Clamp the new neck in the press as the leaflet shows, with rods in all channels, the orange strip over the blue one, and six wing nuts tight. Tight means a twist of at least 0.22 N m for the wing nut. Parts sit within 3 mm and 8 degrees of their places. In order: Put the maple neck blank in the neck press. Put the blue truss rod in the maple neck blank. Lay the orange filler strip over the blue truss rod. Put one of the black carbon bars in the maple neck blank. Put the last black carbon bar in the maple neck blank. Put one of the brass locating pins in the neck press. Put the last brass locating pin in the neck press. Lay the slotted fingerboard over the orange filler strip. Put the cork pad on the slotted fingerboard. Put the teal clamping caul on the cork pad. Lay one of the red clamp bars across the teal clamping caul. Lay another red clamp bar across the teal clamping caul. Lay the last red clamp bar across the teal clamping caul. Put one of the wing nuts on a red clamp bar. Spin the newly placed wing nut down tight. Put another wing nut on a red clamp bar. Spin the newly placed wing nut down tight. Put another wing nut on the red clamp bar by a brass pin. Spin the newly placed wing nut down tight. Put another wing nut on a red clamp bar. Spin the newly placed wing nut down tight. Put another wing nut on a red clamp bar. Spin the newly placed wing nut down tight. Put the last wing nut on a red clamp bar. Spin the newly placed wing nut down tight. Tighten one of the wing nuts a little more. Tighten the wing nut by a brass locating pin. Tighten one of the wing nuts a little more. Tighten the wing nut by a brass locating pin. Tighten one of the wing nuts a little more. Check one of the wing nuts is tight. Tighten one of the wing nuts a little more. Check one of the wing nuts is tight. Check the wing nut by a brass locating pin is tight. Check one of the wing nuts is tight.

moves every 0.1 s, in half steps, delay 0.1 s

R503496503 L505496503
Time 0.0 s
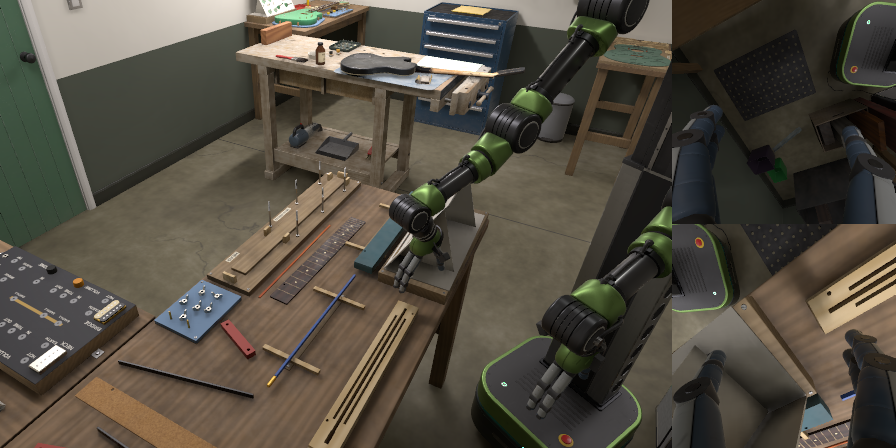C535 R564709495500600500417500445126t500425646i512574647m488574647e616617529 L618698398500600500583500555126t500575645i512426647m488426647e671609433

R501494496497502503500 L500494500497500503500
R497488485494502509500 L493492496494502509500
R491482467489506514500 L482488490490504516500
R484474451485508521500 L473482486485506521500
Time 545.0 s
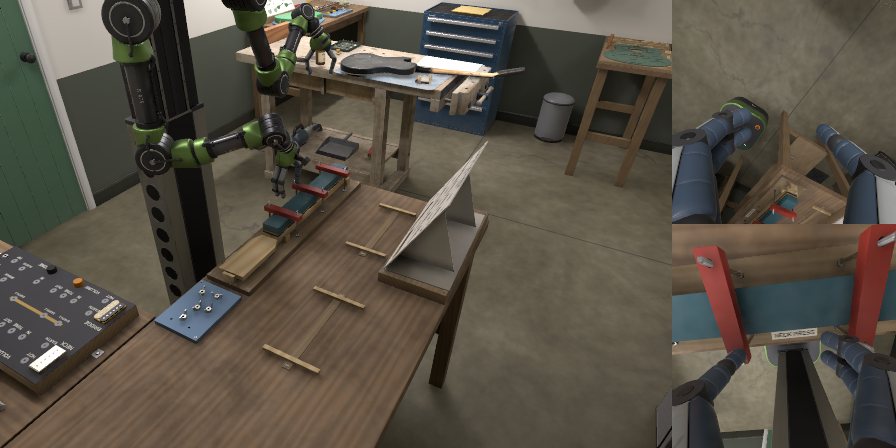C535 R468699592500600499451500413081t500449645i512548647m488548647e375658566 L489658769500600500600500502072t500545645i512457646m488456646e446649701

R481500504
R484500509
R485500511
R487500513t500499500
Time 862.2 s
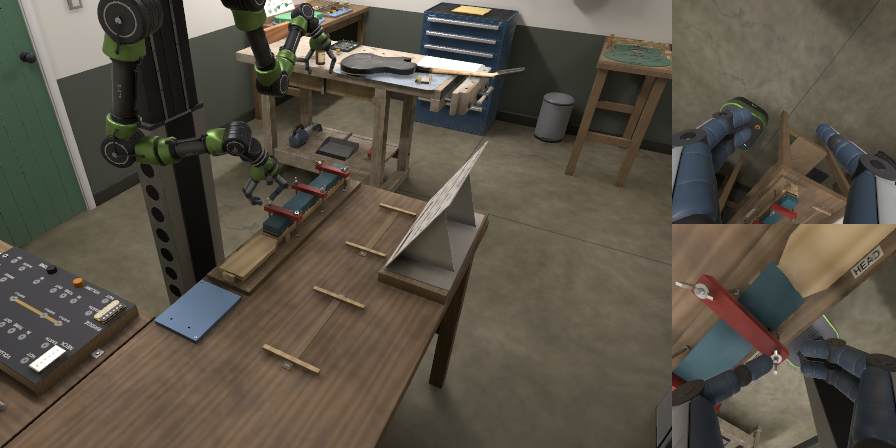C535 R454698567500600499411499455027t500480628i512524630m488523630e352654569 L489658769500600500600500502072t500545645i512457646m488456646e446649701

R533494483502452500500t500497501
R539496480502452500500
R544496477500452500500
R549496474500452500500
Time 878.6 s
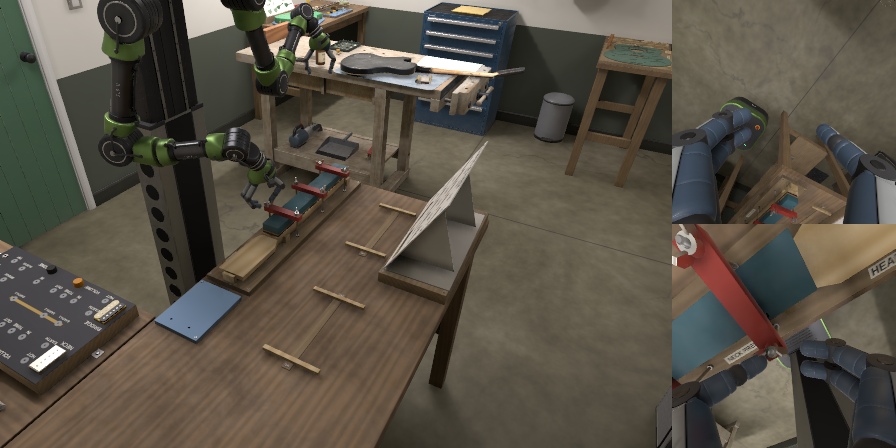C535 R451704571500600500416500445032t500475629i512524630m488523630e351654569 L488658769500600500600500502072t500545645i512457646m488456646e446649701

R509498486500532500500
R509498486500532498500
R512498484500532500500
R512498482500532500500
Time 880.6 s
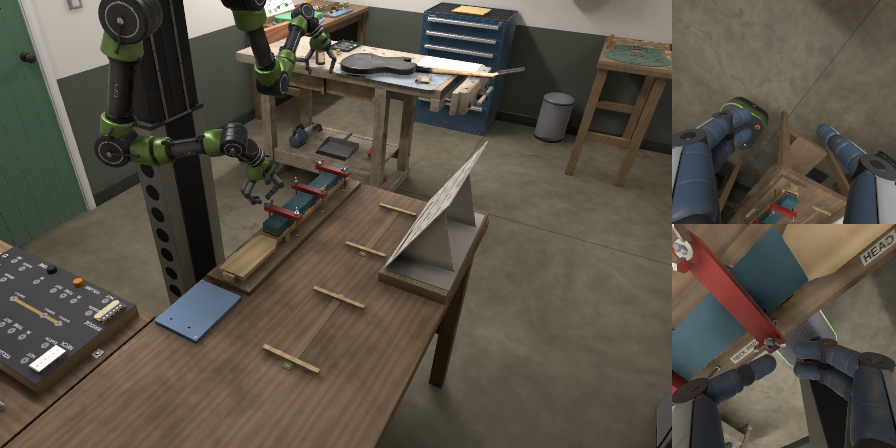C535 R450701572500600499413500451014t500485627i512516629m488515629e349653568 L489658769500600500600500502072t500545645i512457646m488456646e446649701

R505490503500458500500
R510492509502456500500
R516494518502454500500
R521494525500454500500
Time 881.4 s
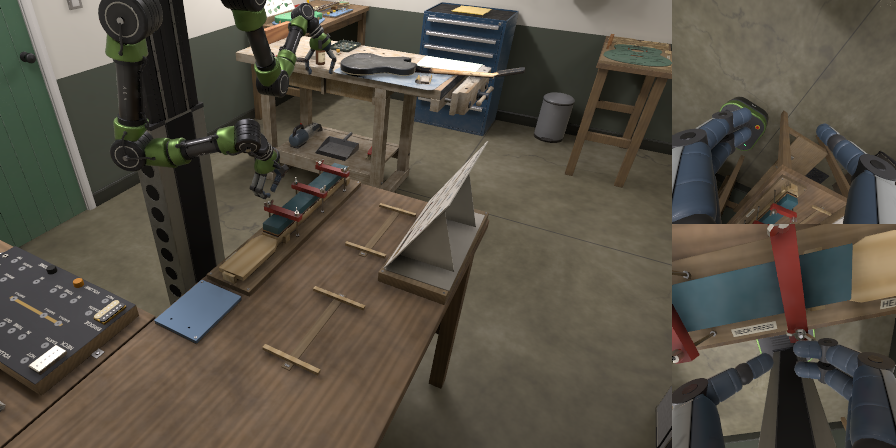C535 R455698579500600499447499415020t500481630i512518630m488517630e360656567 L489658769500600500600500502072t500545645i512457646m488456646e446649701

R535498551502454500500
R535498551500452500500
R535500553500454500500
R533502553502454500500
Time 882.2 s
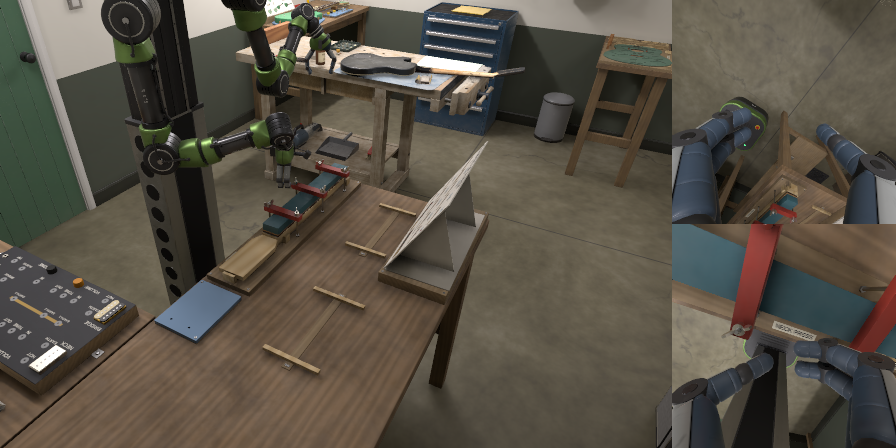C535 R467698596500600499498499400020t500481630i512518630m488517630e382658567 L489658769500600500600500502072t500545645i512457646m488456646e446649701

R522502538502454500500
R517504533502454500500
R513504524500454498500
R507506516500454500500
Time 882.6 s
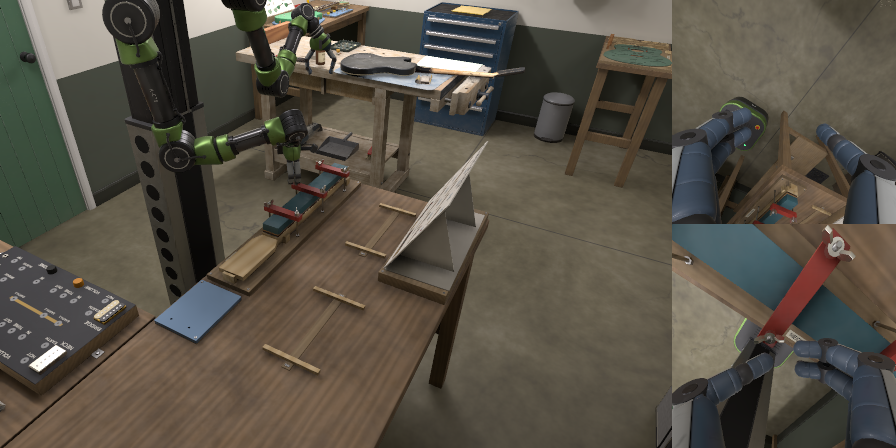C535 R471699603500600500525500403020t500481630i512518630m488517630e392657569 L489658769500600500600500502072t500545645i512457646m488456646e446649701

R502504509500464500500
hold
R498500502
hold
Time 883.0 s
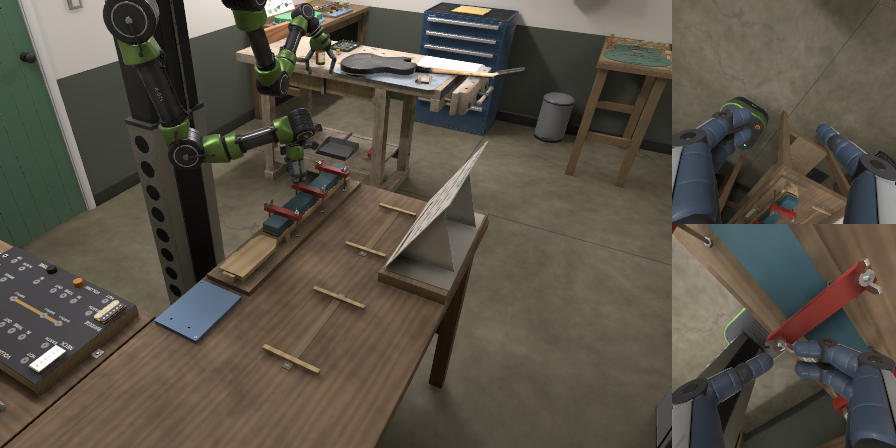C535 R472700605500600500545500411020t500481630i512518630m488517630e397656571 L489658769500600500600500502072t500545645i512457646m488456646e446649701

hold
R498500500
R498502502500498500500
R495506503500496500500
R495510503
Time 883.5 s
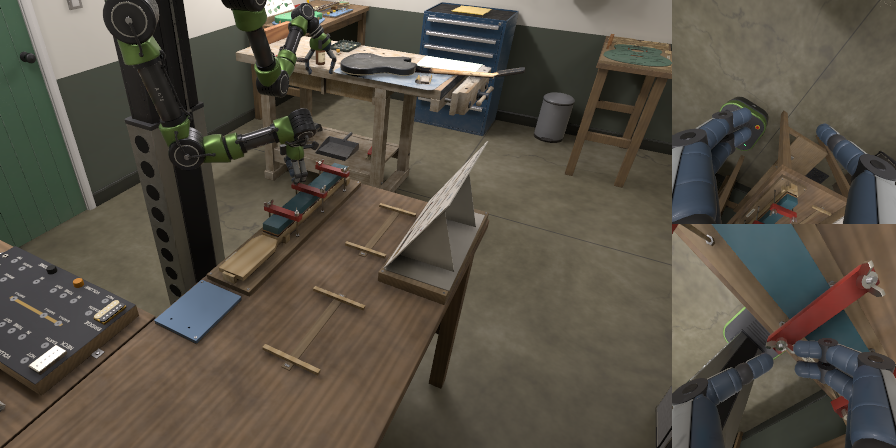C535 R472700606500600500546500411020t500481630i512518630m488517630e397656571 L489658769500600500600500502072t500545645i512457646m488456646e446649701

R495512503
R496512501
R496512499
R498512498
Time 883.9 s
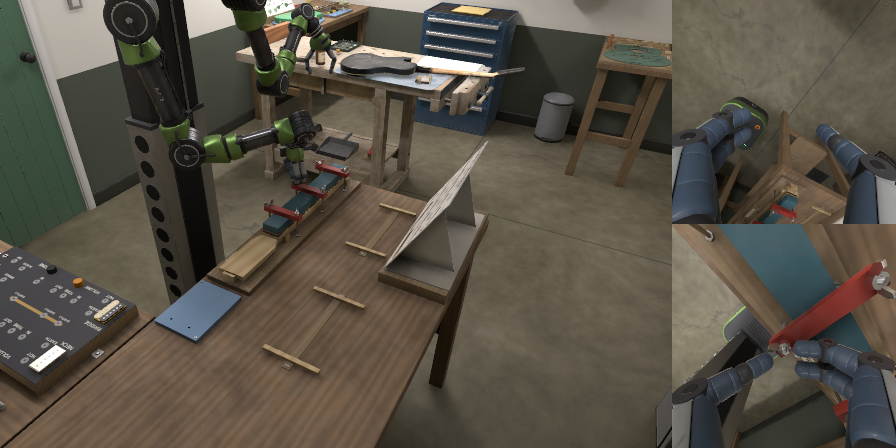C535 R472702606500600500547500412020t500481630i512518630m488517630e397656571 L489658769500600500600500502072t500545645i512457646m488456646e446649701

R498512498
hold
hold
R498500500
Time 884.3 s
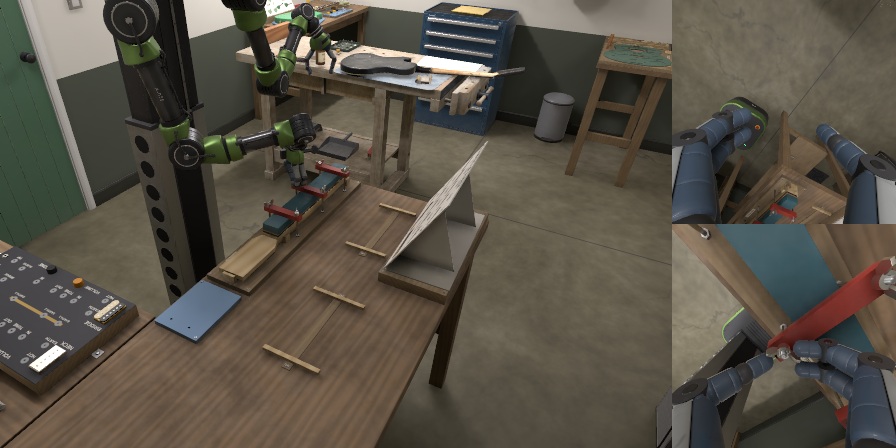C535 R472704606500600500547500412020t500481630i512518630m488517630e397656571 L489658769500600500600500502072t500545645i512457646m488456646e446649701

hold
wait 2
R498500500500506498500t500503500i500497500m500498500
R496500499500512498500t500504498i500497499m500498499
R496500499500516500500t500503500i500498500m500498500
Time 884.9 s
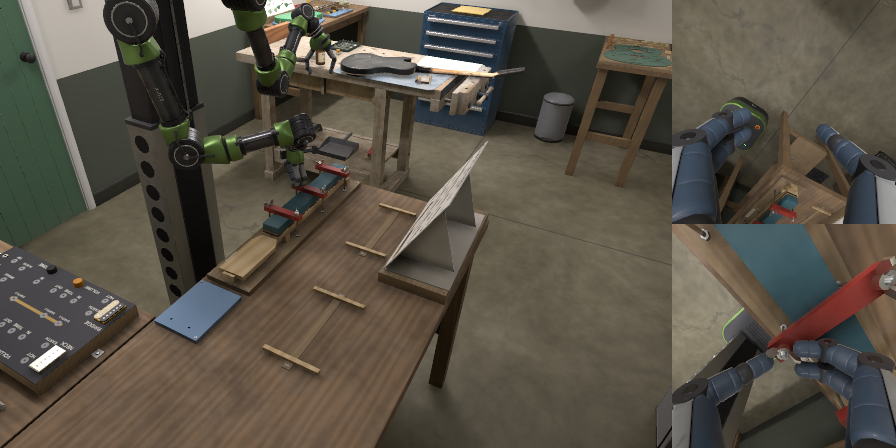C535 R472704606500600500546500411018t500482630i512517630m488517630e397656571 L489658769500600500600500502072t500545645i512457646m488456646e446649701

R496498499500518500500t500505497i500497499m500497499
R498498500500518500500t500509495i500493497m500493497
R498498500500518500500t500500501i500500501m500500501
R500498500500518500500t500497502
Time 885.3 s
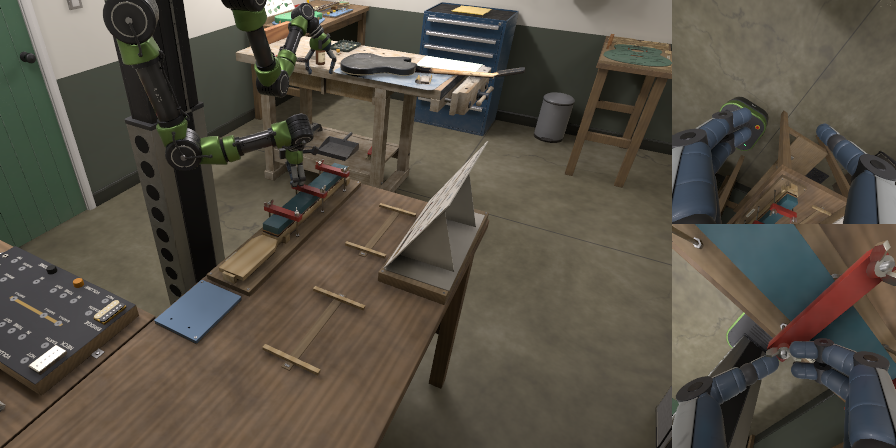C535 R472704606500600500537500407008t500488627i512513629m488512628e395657570 L489658769500600500600500502072t500545645i512457646m488456646e446649701

R500498500500518498500t500495503
R500500502500518498500t500496502i500502501
R500500502500518500500t500496502
R500500502500518500500
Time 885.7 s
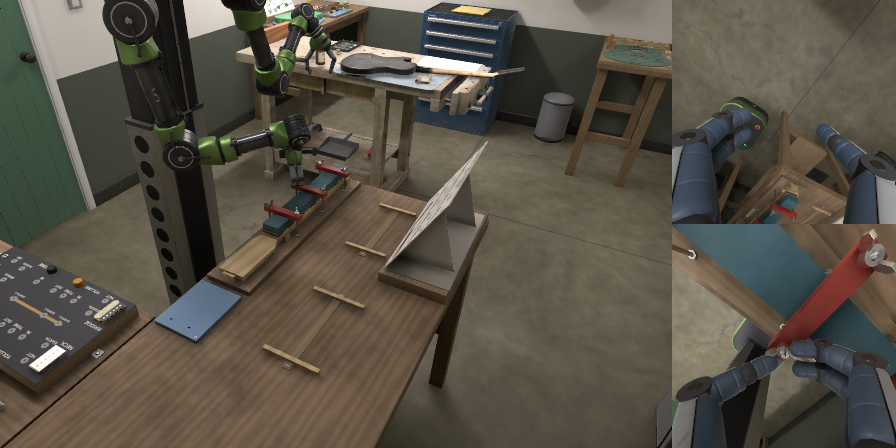C535 R472704606500600500527500404012t500485629i512514630m488515631e393657570 L489658769500600500600500502072t500545645i512457646m488456646e446649701

R500500502500518500500t500496502i500502501
R500500502500516500500
R500500502500512500500t500496502i500503501
R500500500500508500500
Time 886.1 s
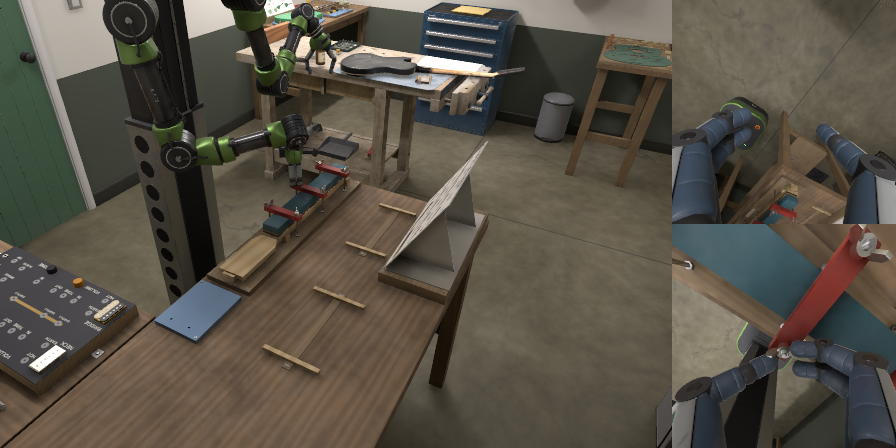C535 R472704606500600500518500402013t500484629i512514631m488515631e391657570 L489658769500600500600500502072t500545645i512457646m488456646e446649701

R500500500500508500500t500496502
R500502500500508500500
hold
R500500500500506500500
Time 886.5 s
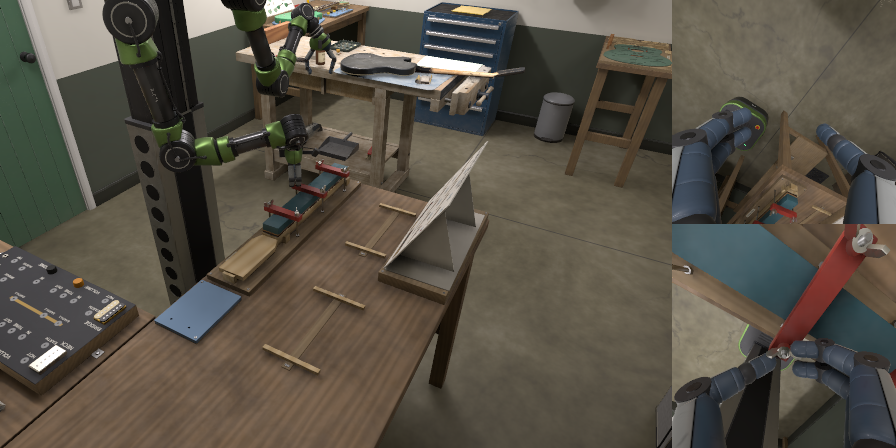C535 R472704607500600500514500401014t500484630i512515631m488515631e391657569 L489658769500600500600500502072t500545645i512457646m488456646e446649701

R500500500500508500500
R498500500500508500500
R498500500500508500500
R498500500500506500500
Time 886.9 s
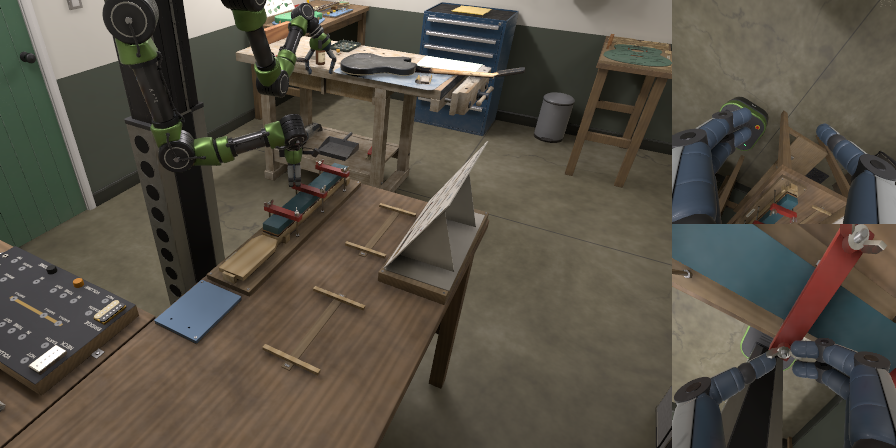C535 R472704607500600500511500401015t500483630i512515631m488515631e390657569 L489658769500600500600500502072t500545645i512457646m488456646e446649701

R498500500500506500500t500498501
hold
hold
hold
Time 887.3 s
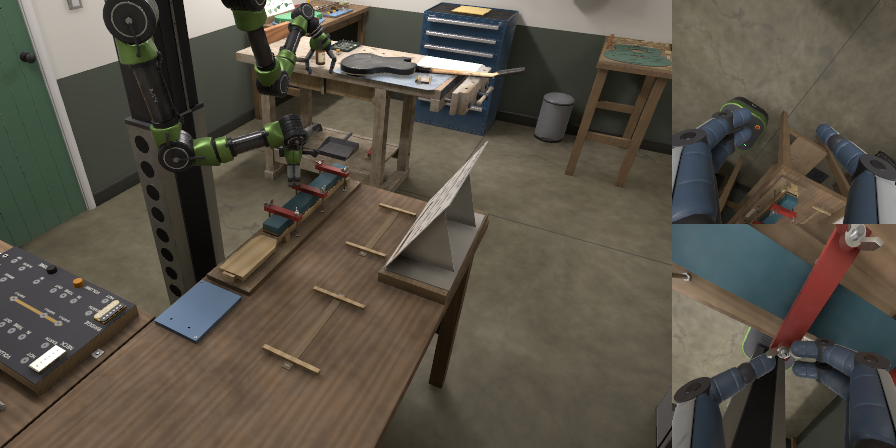C535 R472704607500600500508500400015t500483630i512515631m488515631e390657569 L489658769500600500600500502072t500545645i512457646m488456646e446649701

hold
Rt500499501
hold
Ri500501500
hold
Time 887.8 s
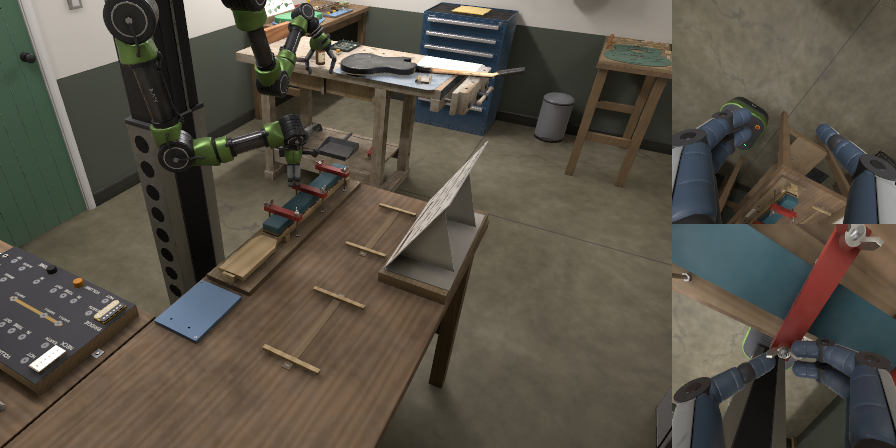C535 R472704607500600500508500400016t500483630i512516631m488515631e390657569 L489658769500600500600500502072t500545645i512457646m488456646e446649701

hold
Rt500500499
hold
R498500500500502500500t500501499i500500501
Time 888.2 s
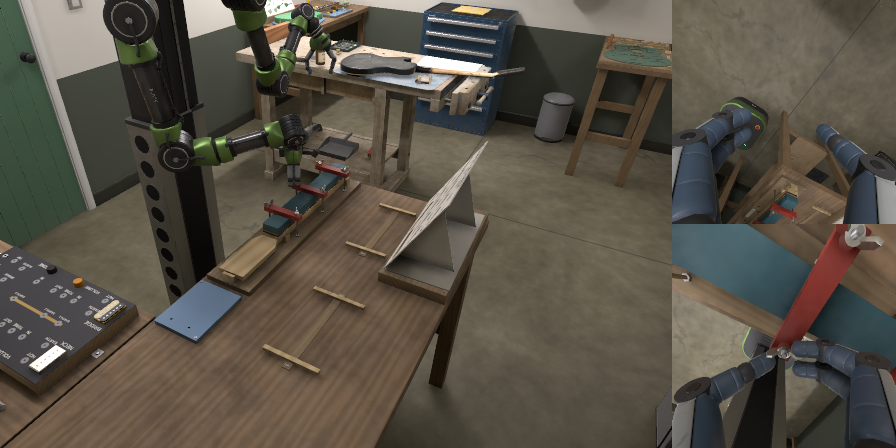C535 R472704607500600500508500400016t500483630i512516631m488515631e390657569 L489658769500600500600500502072t500545645i512457646m488456646e446649701

R498500500500508500500
R500500500500516500500
R500500500500522500500
R500500500500524500500t500501500
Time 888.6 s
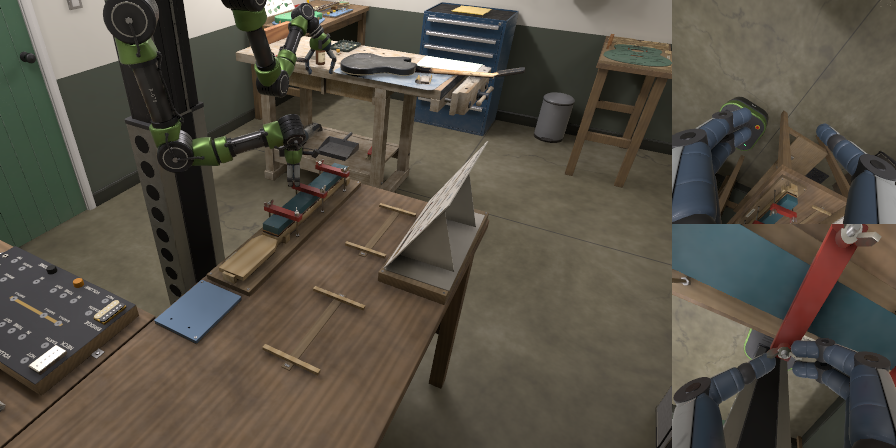C535 R472704607500600500503500400015t500483630i512516631m488515631e389657569 L489658769500600500600500502072t500545645i512457646m488456646e446649701

R498500500500524498500
R498500500500524498500i500499500
R498500500500524500500
R498500500500524500500
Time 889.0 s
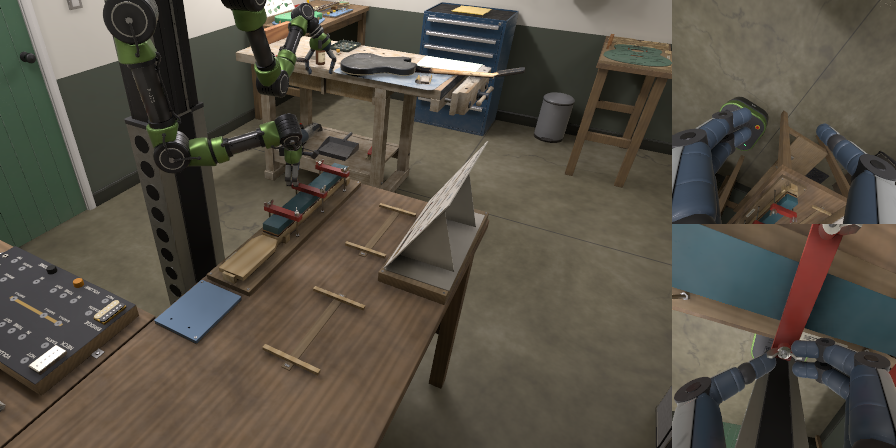C535 R472704607500600500489500401015t500483630i512516631m488515631e387658569 L489658769500600500600500502072t500545645i512457646m488456646e446649701

R500500500500524500500t500501500
R498498502500524500500i500499499
R498498502500526500500
R498500502500526500500
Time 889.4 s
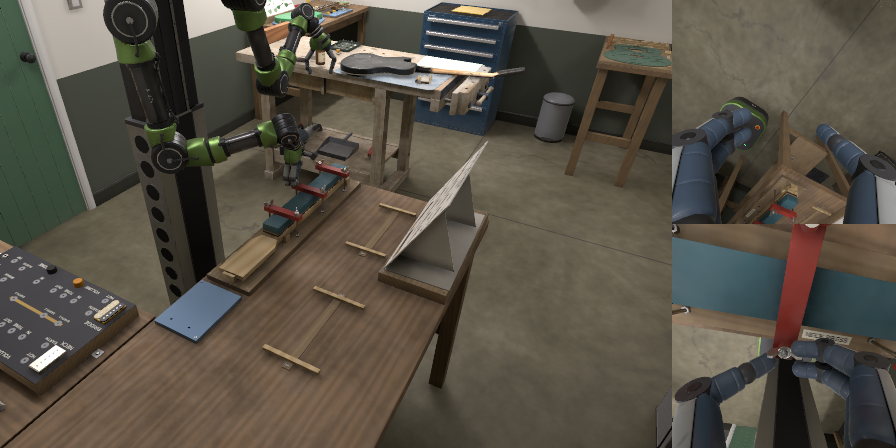C535 R472704607500600500476500403015t500484630i512515631m488515631e385658568 L489658769500600500600500502072t500545645i512457646m488456646e446649701

R498500500500526500500t500501499
R498500500500524498500
R498500500500524498500
R498500500500524498500
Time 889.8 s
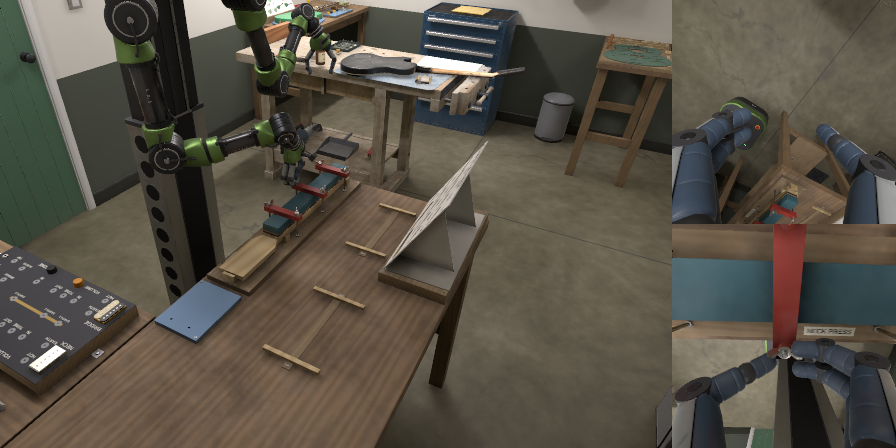C535 R472704607500600500462500407014t500484629i512515631m488515631e383658568 L489658769500600500600500502072t500545645i512457646m488456646e446649701

R498498500500524500500
R500498500500524500500
R500498500500526500500i500498499
R498498500500526500500
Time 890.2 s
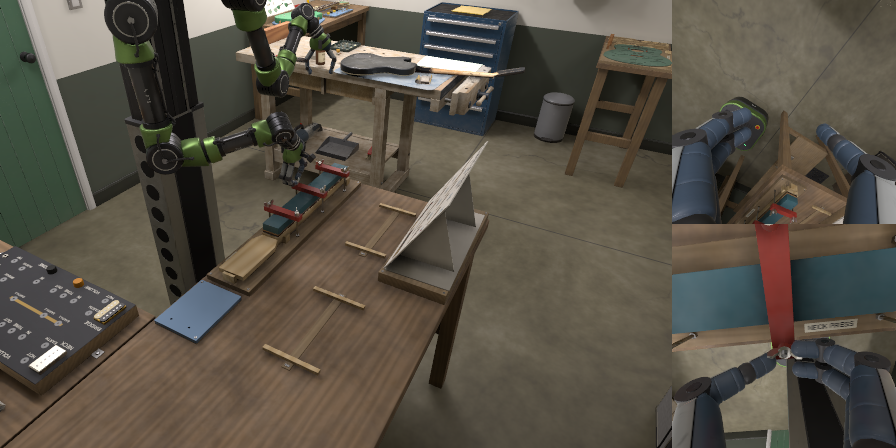C535 R472704608500600500450500413014t500484629i512515631m488515631e381658567 L489658769500600500600500502072t500545645i512457646m488456646e446649701

R498498500500520500500
R498498500500516500500
R498498500500512498500
R498498500500510498500
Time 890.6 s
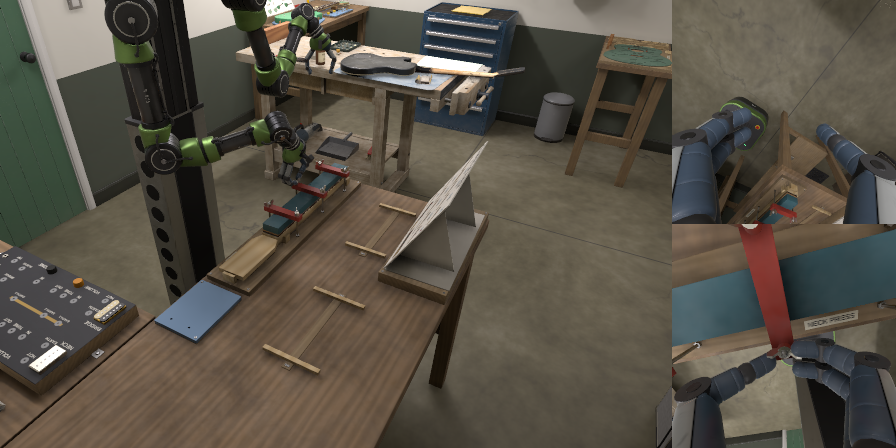C535 R472704608500600499441499419014t500484629i512515631m488515631e380658567 L489658769500600500600500502072t500545645i512457646m488456646e446649701

R498498500500510498500
R498498500500510500500
R498498500500510500500
R498498500500510500500
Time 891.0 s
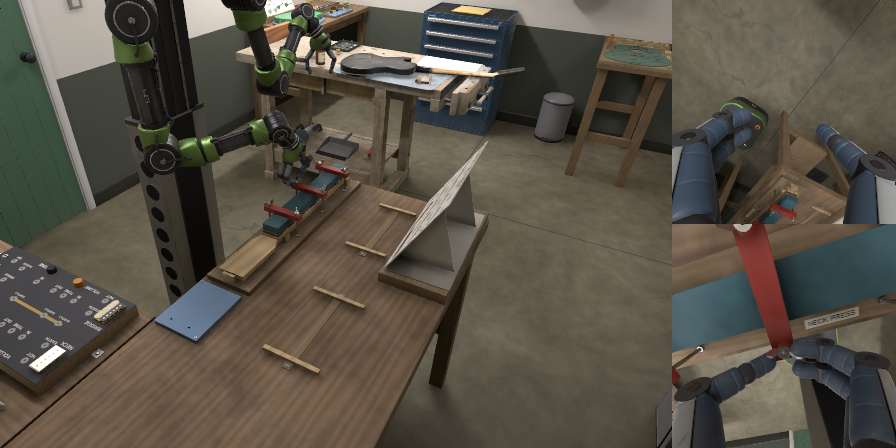C535 R472704608500600500437500422014t500484629i512515631m488515631e380658567 L489658769500600500600500502072t500545645i512457646m488456646e446649701

R498498500500510500500
R498498502500510500500
R498498502500510500500
R496498501500510500500
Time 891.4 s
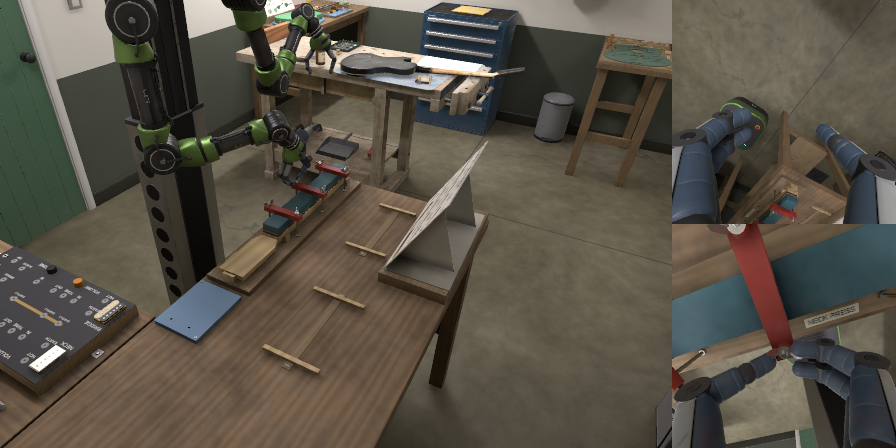C535 R472704608500600499434500425014t500484629i512515631m488515631e379658567 L489658769500600500600500502072t500545645i512457646m488456646e446649701

R498498500500514500500i500497499
R498500500500518500500
R498498500500500500500
hold
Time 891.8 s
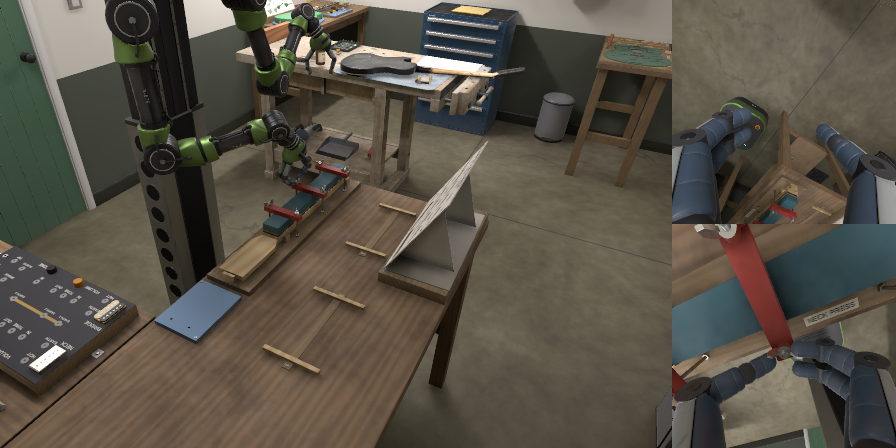C535 R472704608500600500429500430014t500484629i512515631m488515631e379658567 L489658769500600500600500502072t500545645i512457646m488456646e446649701

hold
hold
hold
R498498500500504500500
R498498502500508500500
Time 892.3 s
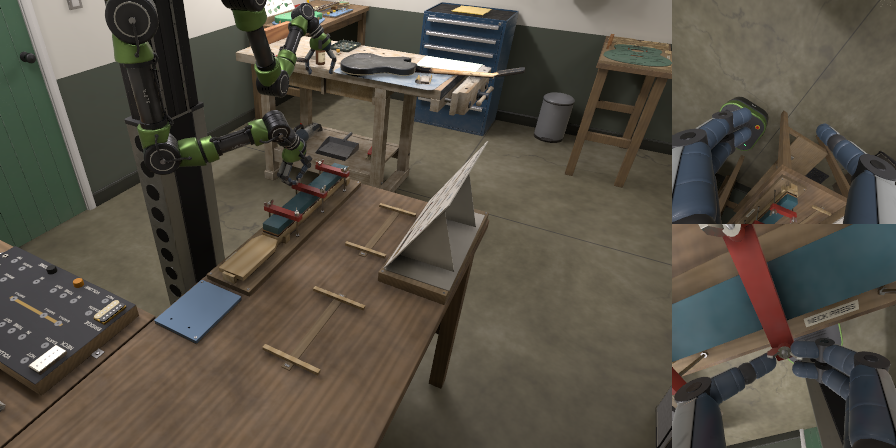C535 R472704608500600500431500427014t500484629i512515631m488515631e379658567 L489658769500600500600500502072t500545645i512457646m488456646e446649701

R498498502500512500500i500497499
R498498502500512498500t500501500
R498498500500514498500
R498498500500512500500
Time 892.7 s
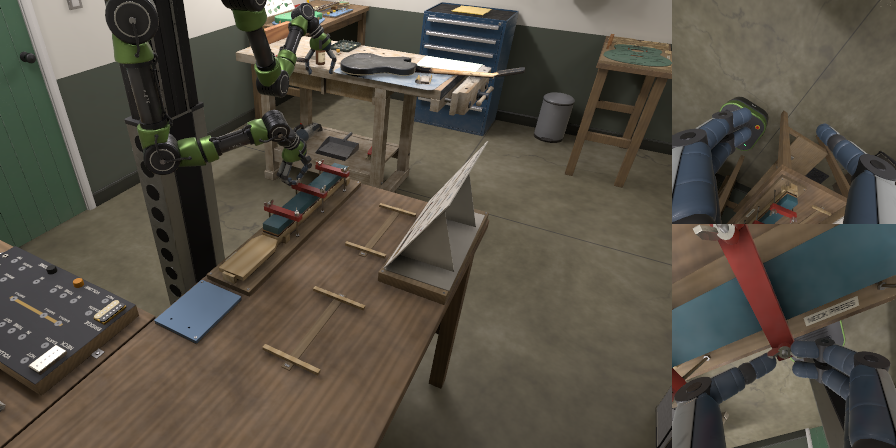C535 R473704608500600500428500431014t500484630i512515631m488515631e379658567 L489658769500600500600500502072t500545645i512457646m488456646e446649701

R498498500500510500500
hold
Ri500497498
hold
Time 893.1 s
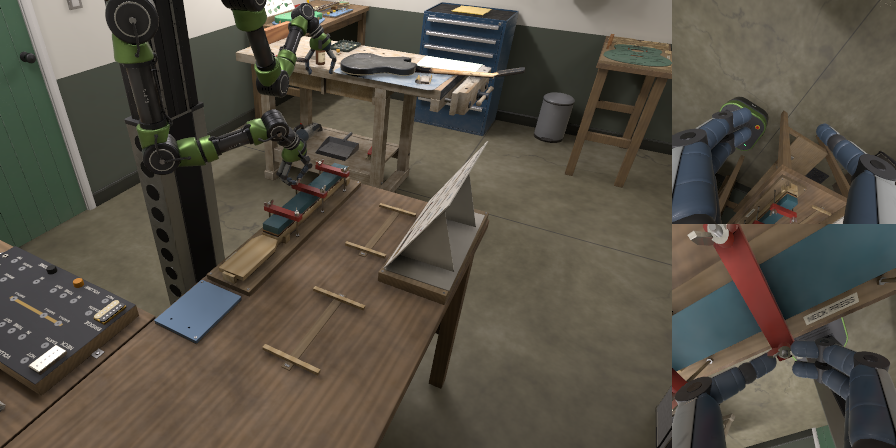C535 R473704608500600500425500434014t500484630i512515631m488515631e379658567 L489658769500600500600500502072t500545645i512457646m488456646e446649701

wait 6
Ri500496498
hold
hold
R496498499500488500500t500498499i500500498m500503500
R496496499500476500500t500497499
R497490497500470500500t500497499i500501498
R498480498500472500500
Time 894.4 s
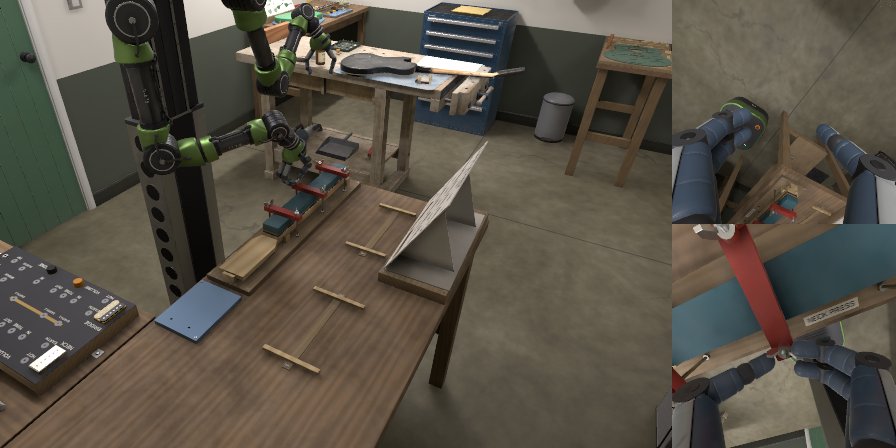C535 R472704608500600500430500428017t500482629i512516630m488517631e379658567 L489658769500600500600500502072t500545645i512457646m488456646e446649701

R497474497500476500500t500498500i500501499
R497474497500478500500t500500501i500502500
R510476490500474500500i500502502
R527478482500466500500
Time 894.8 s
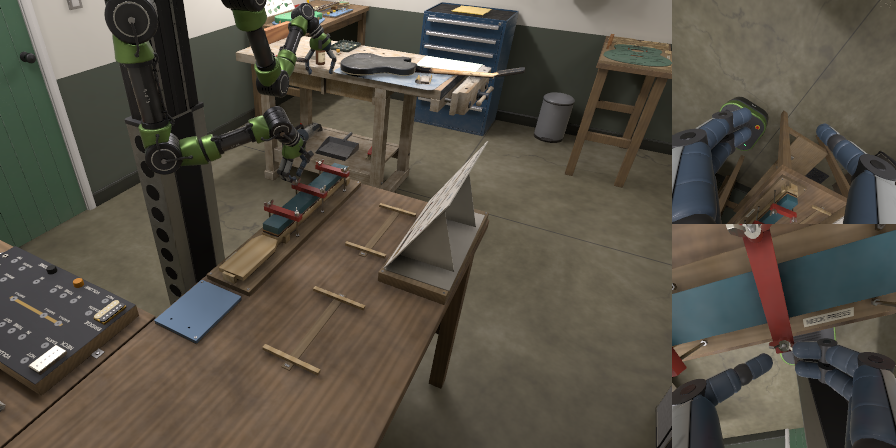C535 R472700608500600500441500419020t500480629i512517629m488518631e380658567 L489658769500600500600500502072t500545645i512457646m488456646e446649701

R553484467500460500500
R572492455500458500500
R586498448500458500500
R588502448500458500500
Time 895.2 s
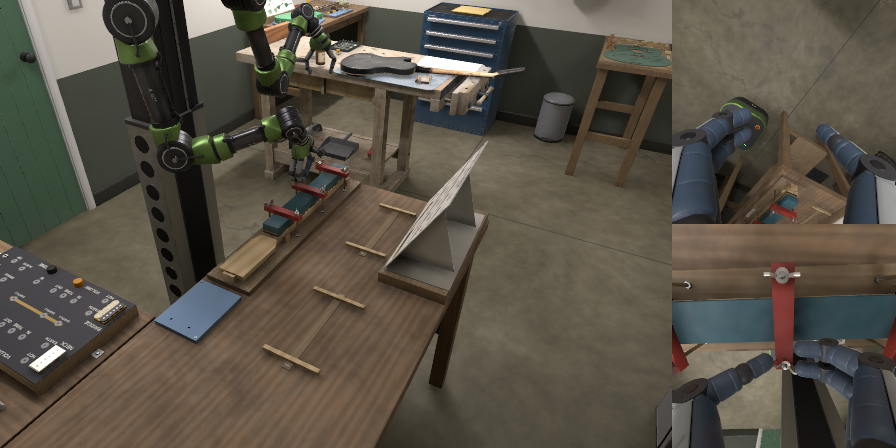C535 R481698602500600500461500408020t500481630i512518631m488518631e389657569 L489658769500600500600500502072t500545645i512457646m488456646e446649701

R576506456500456500500
R557510464500458500500
R532508477500470500500
R513504489
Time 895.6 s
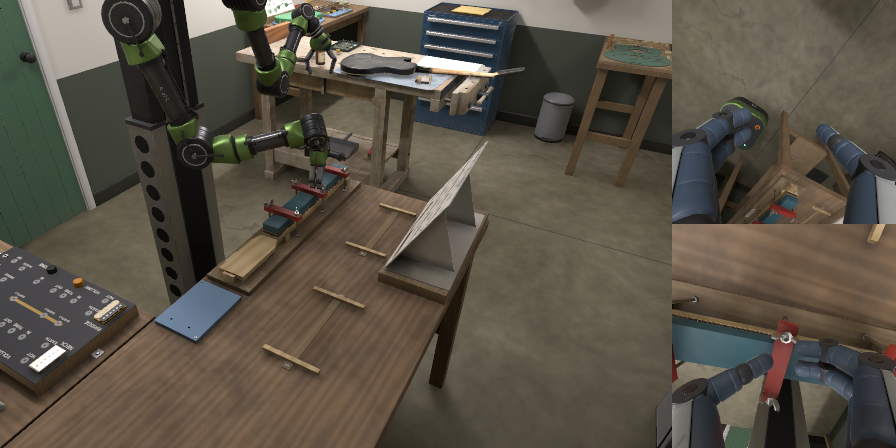C535 R494699595500600500485500401020t500481630i512518631m488518631e404654569 L489658769500600500600500502072t500545645i512457646m488456646e446649701

hold
hold
hold
hold
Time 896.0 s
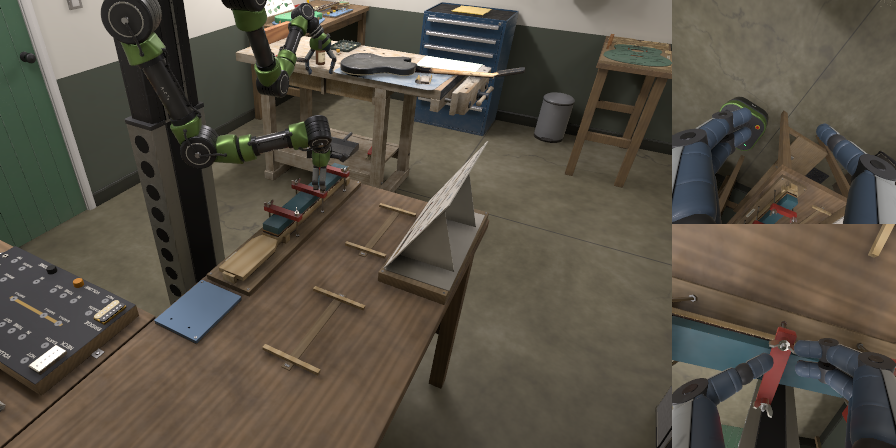C535 R495700595500600500489500401020t500481630i512518631m488518631e407654569 L489658769500600500600500502072t500545645i512457646m488456646e446649701

R498500500
R498504498500504500500
R497506497
R497510497
R497510497500502498500
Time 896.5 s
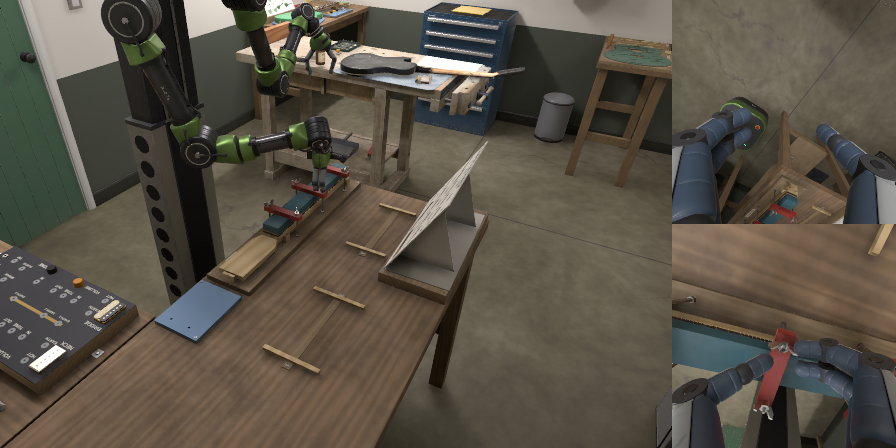C535 R495700594500600500487500401020t500481630i512518631m488518631e407654569 L489658769500600500600500502072t500545645i512457646m488456646e446649701

R496512499
R496512499
R498512500
R498510500
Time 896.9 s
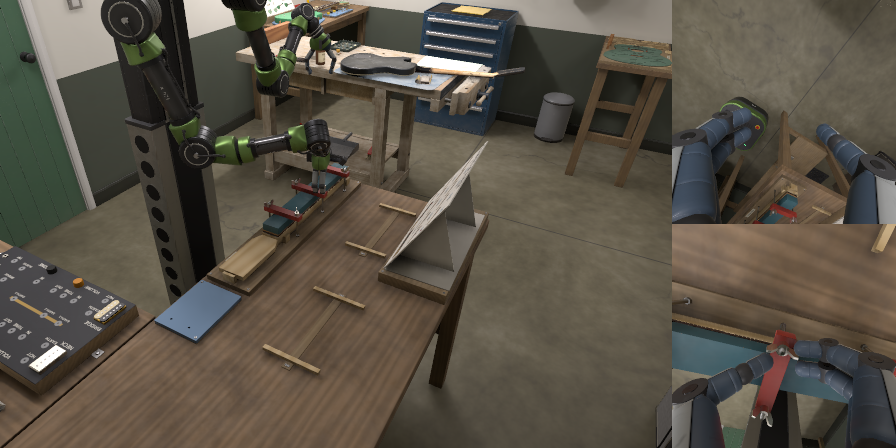C535 R495703594500600500487500401020t500481630i512518631m488518631e406654569 L489658769500600500600500502072t500545645i512457646m488456646e446649701

hold
hold
hold
R496500499500506500500t500502500i500498500m500498500
R496500501500514500500t500502499i500498499m500498499
